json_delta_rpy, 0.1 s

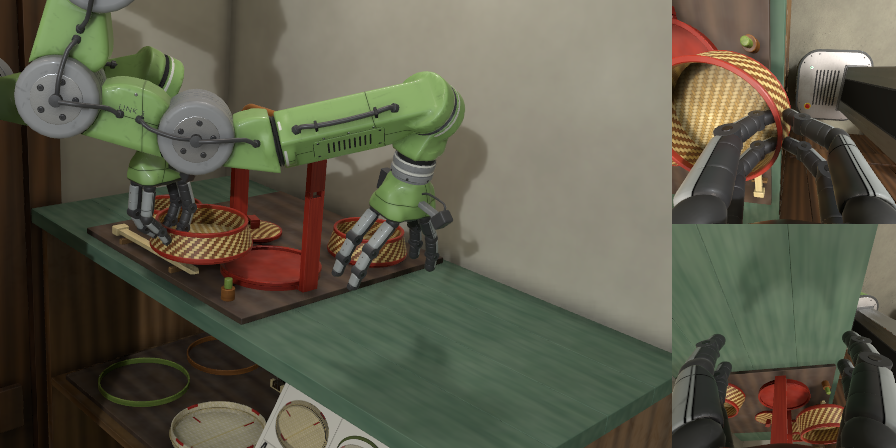R 427 -391 930, 2 21 -98, -100 9 0, 126, tips 18 -74 147, 18 74 147, -18 74 147, -18 -74 147. L 265 -54 905, 8 0 -100, -100 -1 -8, 0, tips 19 4 146, 18 -11 146, -18 -11 146, -18 5 145. Base. Camera -482 -1199 1405, 67 67 -33, 73 -68 8

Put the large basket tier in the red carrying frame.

{"left": {"position": {"x": 16.7, "y": -10.1, "z": -2.0}}}
